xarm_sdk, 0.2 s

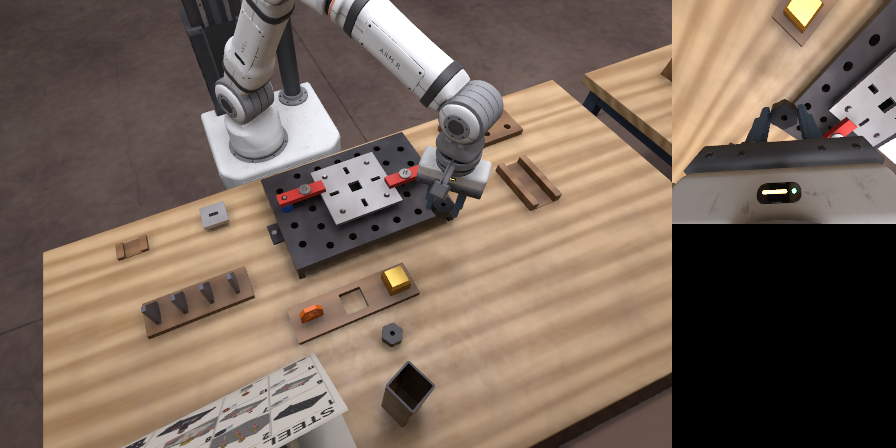R 562 253 903, 0 0 -100, -72 -70 0, 38. Base. Camera 909 -76 1522, -53 17 -83, 38 92 -5
arm.set_servo_cartesian([561.8, 252.9, 902.5, -180.0, -0.1, -45.7])
arm.set_gripper_position(297)
base.move(0.0, 0.0, 0.0)

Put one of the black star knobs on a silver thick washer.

arm.set_servo_cartesian([527.4, 250.6, 919.3, -180.0, -0.1, -27.2])
arm.set_gripper_position(3)
